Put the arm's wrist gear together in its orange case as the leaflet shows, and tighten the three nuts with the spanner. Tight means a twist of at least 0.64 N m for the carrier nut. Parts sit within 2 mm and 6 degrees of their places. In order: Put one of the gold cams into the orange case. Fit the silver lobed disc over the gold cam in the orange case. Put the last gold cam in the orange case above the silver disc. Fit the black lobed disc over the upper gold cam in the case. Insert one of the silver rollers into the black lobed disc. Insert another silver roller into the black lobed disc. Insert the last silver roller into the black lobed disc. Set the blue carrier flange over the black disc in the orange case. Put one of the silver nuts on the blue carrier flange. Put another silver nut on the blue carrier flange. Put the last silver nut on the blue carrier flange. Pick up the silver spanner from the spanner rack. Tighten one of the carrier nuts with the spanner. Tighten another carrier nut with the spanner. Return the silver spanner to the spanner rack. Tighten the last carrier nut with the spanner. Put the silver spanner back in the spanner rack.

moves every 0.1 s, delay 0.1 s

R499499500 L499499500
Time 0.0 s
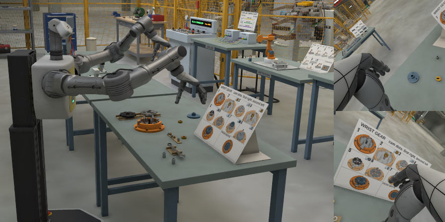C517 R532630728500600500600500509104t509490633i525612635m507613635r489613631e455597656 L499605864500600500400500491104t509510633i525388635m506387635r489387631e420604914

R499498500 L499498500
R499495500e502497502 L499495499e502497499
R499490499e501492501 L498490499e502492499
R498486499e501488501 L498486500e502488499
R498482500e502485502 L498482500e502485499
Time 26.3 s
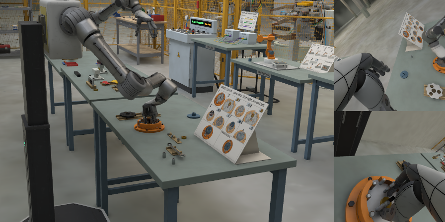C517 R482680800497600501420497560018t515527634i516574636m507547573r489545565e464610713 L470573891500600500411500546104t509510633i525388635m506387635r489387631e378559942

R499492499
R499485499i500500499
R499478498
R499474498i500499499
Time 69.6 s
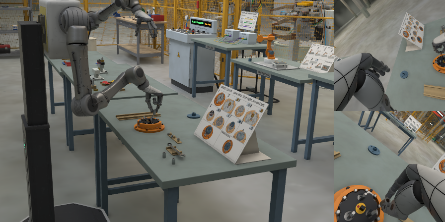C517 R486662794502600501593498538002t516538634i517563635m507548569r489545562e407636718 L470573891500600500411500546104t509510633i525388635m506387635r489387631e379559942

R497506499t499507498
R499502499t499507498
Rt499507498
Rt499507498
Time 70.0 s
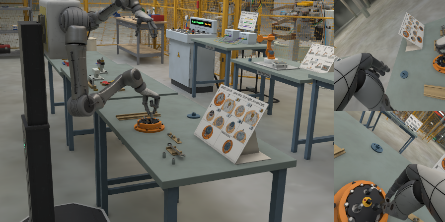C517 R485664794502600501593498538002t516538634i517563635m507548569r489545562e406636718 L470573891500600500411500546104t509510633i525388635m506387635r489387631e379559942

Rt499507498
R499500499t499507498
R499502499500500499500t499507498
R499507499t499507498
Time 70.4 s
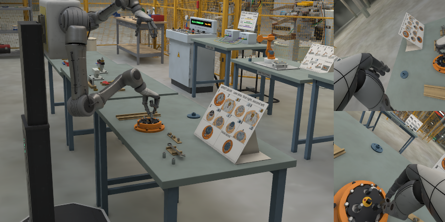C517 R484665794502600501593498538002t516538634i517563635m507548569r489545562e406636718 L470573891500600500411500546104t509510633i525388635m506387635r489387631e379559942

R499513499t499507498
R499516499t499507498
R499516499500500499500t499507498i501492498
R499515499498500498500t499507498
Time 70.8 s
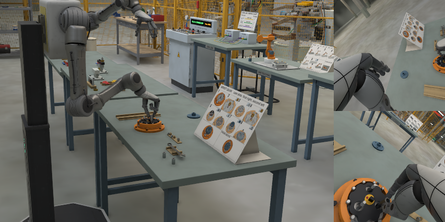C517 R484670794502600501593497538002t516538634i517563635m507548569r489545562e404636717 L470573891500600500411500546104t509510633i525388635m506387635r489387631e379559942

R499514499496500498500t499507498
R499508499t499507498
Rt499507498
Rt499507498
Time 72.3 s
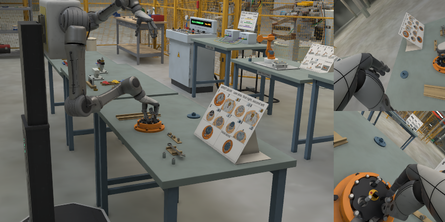C517 R484675794504600497592497538005t516536634i517566636m507548569r489545562e403637718 L470573891500600500411500546104t509510633i525388635m506387635r489387631e379559942

Rm500497505r500499506
Ri500501500m499499507r500499506
R500495499m499501505r500499505
R500487499m500501504r500499504
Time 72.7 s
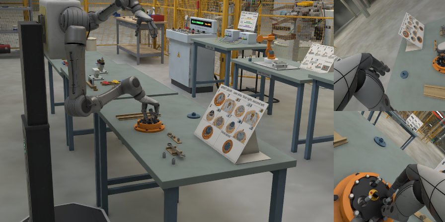C517 R484675794504600497592497538010t516532634i516571636m507546575r489544568e403637718 L470573891500600500411500546104t509510633i525388635m506387635r489387631e379559942

R499481499
R499478499m500500502e509499500
R500483500m500500502
R500492499
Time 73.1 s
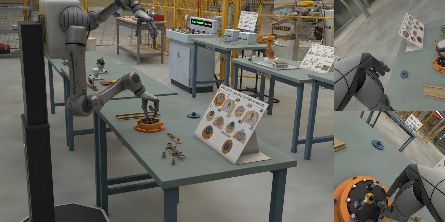C517 R484667794505600497592497538010t515532634i517570636m507547578r489543571e405636718 L470573892500600500411500546104t509510633i525388635m506387635r489387631e379559942

Rm500500502
hold
R499499499
R500497496t500497500i500503500
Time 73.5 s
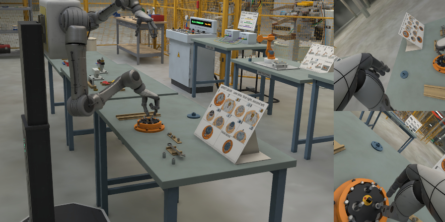C517 R484666794504600497592497538010t515532634i517570636m507547580r489543571e405636718 L470573891500600500411500546104t509510633i525388635m506387635r489387631e379559942

R501494491500501500500
R503493481500503500500
R505493469501505500500
R507494458501506500500
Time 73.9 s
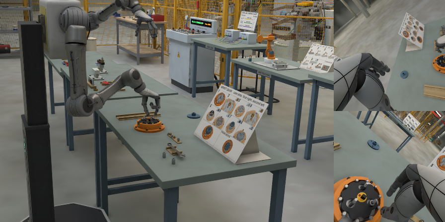C517 R486664786504600497594497534014t515529634i517573636m507547580r489543571e404635714 L470573892500600500411500546104t509510633i525388635m506387635r489387631e379559942

R509495451501507500500
R510496447500508500500
R510497446500509501500e494490471
R510498446500509501500
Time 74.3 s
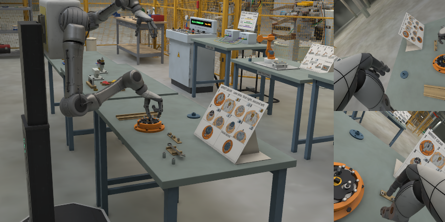C517 R490662764503600498597497523015t515529634i517573636m507547580r489543571e400631702 L470573891500600500411500546104t509510633i525388635m506387635r489387631e379559942

R510499447500508500500
R510500447500508500500
R510501446500508500500
R510501447500508500500
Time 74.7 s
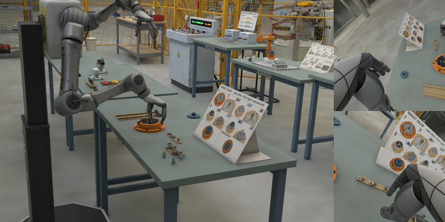C517 R495662738502600499600498510015t515529634i517573636m507547580r489543571e396626691 L470573891500600500411500546104t509510633i525388635m506387635r489387631e379559942

R510502446500509500500e494486479
R510503446500509500500e494486480
R510504447501508499500e495488483
R509505448500508499500e496490485
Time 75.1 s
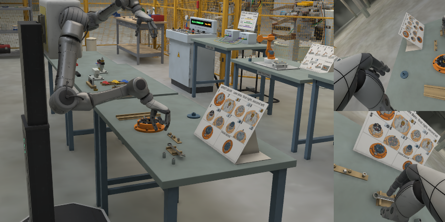C517 R499664718502600500600498499015t515529634i517573636m507547580r489543571e393620682 L470573891500600500411500546104t509510633i525388635m506387635r489387631e379559942

R509507448500508500500
R508509454500507500500
R506512463500506499500
R504512475
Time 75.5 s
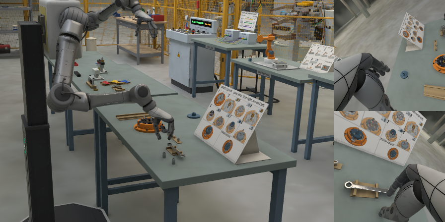C517 R503668699502600500599498488015t515529634i517573636m507547580r489543571e392616677 L470573891500600501411500546104t509510633i525388635m506387635r489387631e379559942

R501511488
R500508496
hold
R499500500
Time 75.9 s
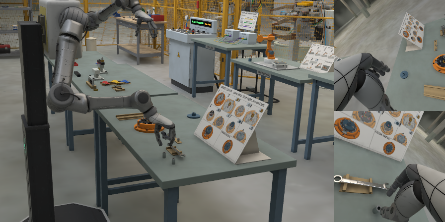C517 R504672695502600500599498487015t515529634i517573636m507547580r489543571e392617678 L470573891500600501411500546104t509510633i525388635m506387635r489387631e379559942

hold
hold
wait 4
R497506500500501500500
R496513500
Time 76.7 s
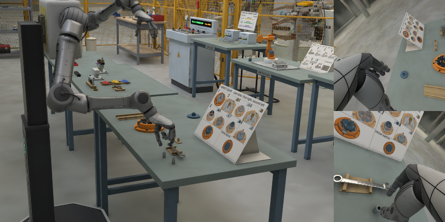C517 R504673695502600500599498487015t515529634i517573636m507547580r489543571e392617678 L470573891500600501411500546104t509510633i525388635m506387635r489387631e379559942

R497517501
R498518500
R499516500
R499512500500500500500
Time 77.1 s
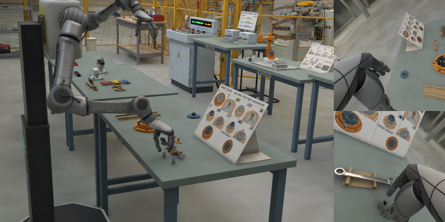C517 R503681695502600500599498487015t515529634i517573636m507547580r489543571e391620681 L470573891500600501411500546104t509510633i525388635m506387635r489387631e379559942

R499506500
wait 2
Rt500502500i499497500
Rt501506500i500494500
Ri500494500
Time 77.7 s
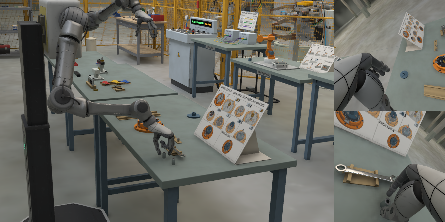C517 R503682695502600500599498487013t515530634i516572636m507547580r489543571e391620682 L470573891500600501411500546104t509510633i525388635m506387635r489387631e379559942

Ri501493500
Rt501504500i501493500
Rt501504500i501493500
Rt500501500i500497499
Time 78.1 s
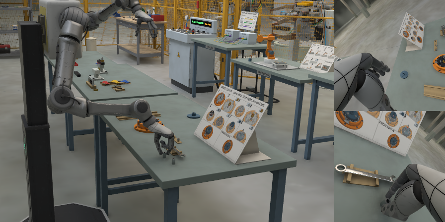C517 R503682695502600500599498487004t516535635i517564636m507547580r489543571e391620682 L470573891500600501411500546104t509510633i525388635m506387635r489387631e379559942

Rt500503499i501494498m500500499
Rt500507498i501492497m500500496r500500497
hold
Rt501509498m500500496r500500497
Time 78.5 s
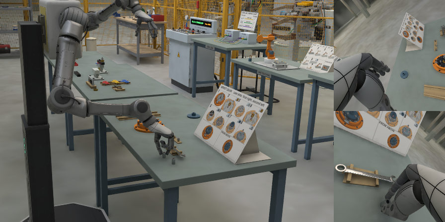C517 R503682695502600500599498487003t516535634i517562636m507547578r489543570e391620682 L470573891500600501411500546104t509510633i525388635m506387635r489387631e379559942

Rt501509498i501493498m500500497r500500497
Rt501508498m500500497r500500497
R499498500t500507498m500500497r500500497
R499490500t500507498m500500497r500501497
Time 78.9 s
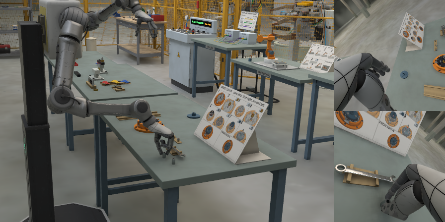C517 R503682695502600500599498487002t516536634i517562636m507547574r489543566e391620682 L470573891500600501411500546104t509510633i525388635m506387635r489387631e379559942

R499480500
R499476502500498500500m500500497r500501498
R497475506500494500500
R494476517500489500500t500508498m500501498r500501499
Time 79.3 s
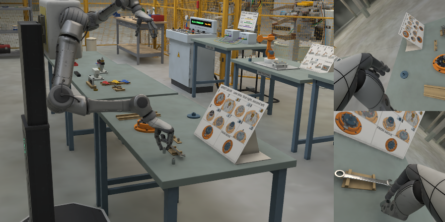C517 R503674696502600500599498489003t516536634i517562636m507547571r489545563e391617678 L470573891500600501411500546104t509510633i525388635m506387635r489387631e379559942

R491478529500485500500
R489481540500481501500
R487484547501479501500e511485484
R485487550501478500500
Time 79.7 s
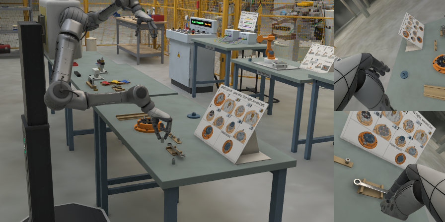C517 R499666710502600499599498513003t516536634i517562636m507548570r489545562e393611671 L470573891500600501411500546104t509510633i525388635m506387635r489387631e379559942

R485490551501478500500
R485492551501478501500
R485493552501477501500
R485495552501477500500
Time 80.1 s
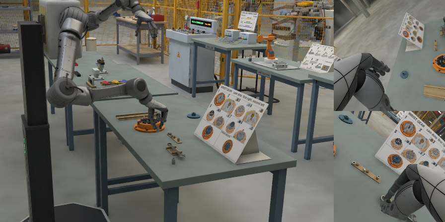C517 R493662732502600500590499544003t516536634i517562636m507548570r489545562e400608669 L470573891500600501411500546104t509510633i525388635m506387635r489387631e379559942

R485496552501478500500
R485496552501478501500
R485497552501477501500
R486498552501477501500
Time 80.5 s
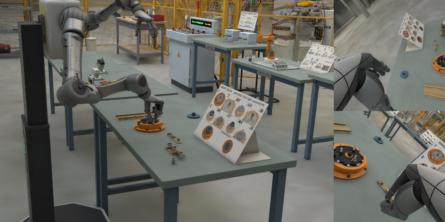C517 R487660754501600500570499571003t516536634i517562636m507548570r489545562e413609671 L470573891500600501411500546104t509510633i525388635m506387635r489387631e379559942

R486498553501478500500
R486499553501478500500
R485500552501478501500
R485501552501478501500
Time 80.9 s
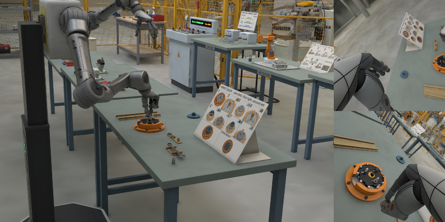C517 R481660777501600500544499590003t516536634i517562636m507548570r489545562e429612679 L470573891500600501411500546104t509510633i525388635m506387635r489387631e379559942

R486502551501478501500
R488504545501482500500
R490505536501488500500
R492507523501494501500
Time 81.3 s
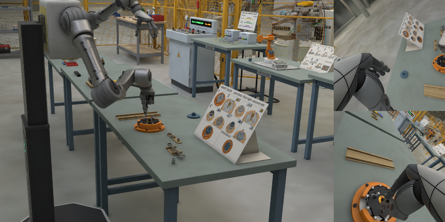C517 R476662797501600501517499599003t516536634i517562636m507548570r489545562e442615692 L471573891500600501411500546104t509510633i525388635m506387635r489387631e379559942

R495507512
hold
R499501500
R500500499
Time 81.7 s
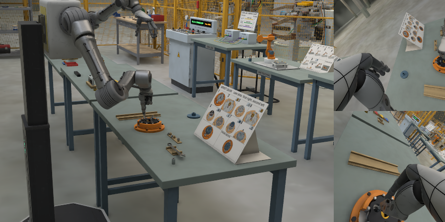C517 R474664802500600501513499599003t516536634i517562636m507548570r489545562e442617695 L470573891500600500411500546104t509510633i525388635m506387635r489387631e378559942

hold
hold
hold
hold
hold
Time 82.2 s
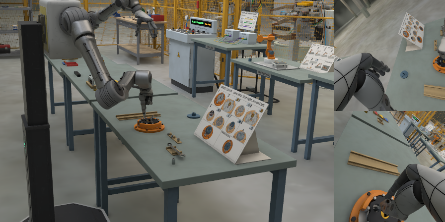C517 R475664802500600502514498599003t516536634i517562636m507548570r489545562e442617695 L470573891500600500411500546104t509510633i525388635m506387635r489387631e379559942

R500499499
Rt500508498
hold
Rt500508498
R499500499500500499500t500508498
R499500499499500498500t500508498
R498504500499500498500t500508498e496505504
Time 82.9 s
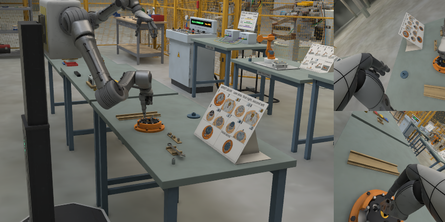C517 R475665802501600501514499599003t516536634i517562636m507548570r489545562e442617695 L470573891500600500411500546104t509510633i525388635m506387635r489387631e379559942

R498510500t500508498e495506505
R499514499t500508498e495505504
R499516499t500508498
R499516500499500499500t500508498
